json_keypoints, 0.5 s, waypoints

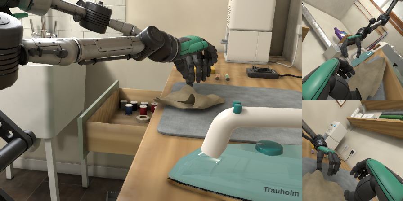R 604 148 285, 37 51 -77, 46 62 63, 42, tips 15 18 124, 21 75 125, 4 75 126, -12 76 121, -27 77 109. L 595 264 216, 18 -69 -70, -17 68 -71, 41, tips 15 -19 124, 21 -75 125, 4 -75 125, -12 -76 122, -27 -78 109. Camera 607 -720 471, -13 94 -31, 99 15 3
{"right": {"points": [559.0, 86.3, 378.0, 589.7, 128.6, 265.7, 618.3, 166.8, 304.9], "thumb": [14.8, 18.3, 124.5], "index": [20.8, 75.3, 125.5], "middle": [3.6, 75.0, 125.5], "ring": [-12.3, 75.6, 121.3], "little": [-27.5, 77.3, 109.4]}, "left": {"points": [573.0, 346.4, 300.4, 589.7, 284.4, 194.5, 600.1, 242.9, 238.0], "thumb": [15.2, -18.9, 124.1], "index": [20.6, -74.8, 125.0], "middle": [4.0, -75.2, 125.4], "ring": [-12.2, -76.3, 122.0], "little": [-27.0, -78.3, 109.4]}}

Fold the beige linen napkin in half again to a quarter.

{"right": {"points": [558.9, 86.4, 378.1, 589.6, 128.7, 265.8, 618.3, 167.0, 305.0], "thumb": [14.9, 17.7, 124.4], "ring": [-12.3, 75.2, 121.3], "little": [-27.4, 77.4, 109.3]}, "left": {"points": [567.9, 324.4, 301.5, 584.7, 262.3, 195.8, 595.1, 221.1, 239.1], "thumb": [15.3, -18.8, 124.1], "middle": [3.9, -74.4, 125.4], "ring": [-12.2, -76.1, 122.0], "little": [-27.0, -78.2, 109.4]}}
